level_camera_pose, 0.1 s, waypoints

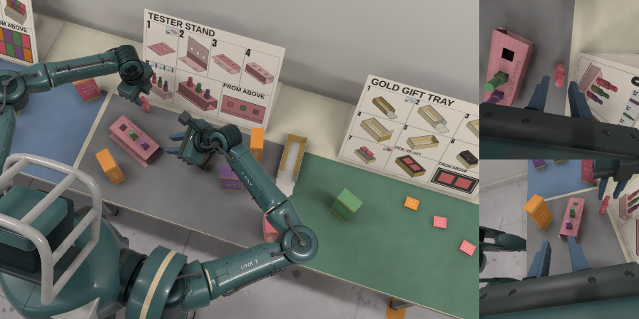R -185 1240 507, -72 66 21, 29 2 96, 28. L -299 1348 707, 0 100 0, 49 0 87, 32. Base. Camera 1445, 0 94 35, 100 0 0
R454810377428566521529502596028 L425837427500600500549500587032 B500500500

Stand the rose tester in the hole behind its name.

R454810377428566521529501596028 L425841427500600500549500587028
